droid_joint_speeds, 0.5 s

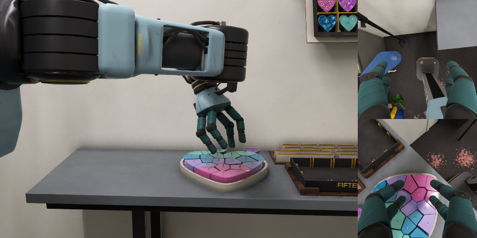R joints 82 43 -87 65 -111 111 56, 518 -403 946, -29 -40 -87, -81 59 0, 49, tips 19 -33 131, 19 32 131, -19 33 131, -19 -33 131. L joints 128 60 -78 125 -57 110 -18, 323 200 1214, 20 0 -98, 0 -100 0, 112, tips 19 66 131, 19 -66 131, -19 -66 131, -19 66 131. Torso joints 703. Base. Camera -357 -456 1197, 96 18 -22, 19 -98 -1

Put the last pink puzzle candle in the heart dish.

[0.27, 0.52, -0.27, 0.64, -0.18, -0.42, -1.00, 0.56, 0.000, 0.000, 0.000, 0.000, 0.000, 0.000, 0.000, 0.000, 0.000, 0.000, 0.000, 0.000, 0.00, 0.00, 0.00, 0.00, 0.00, 0.00, 0.00, 0.00, 0.000, 0.000, 0.000, 0.000, 0.000, 0.000, 0.000, 0.000, 0.000, 0.000, 0.000, 0.000, 0.001, 0.000, 0.000, 0.000]
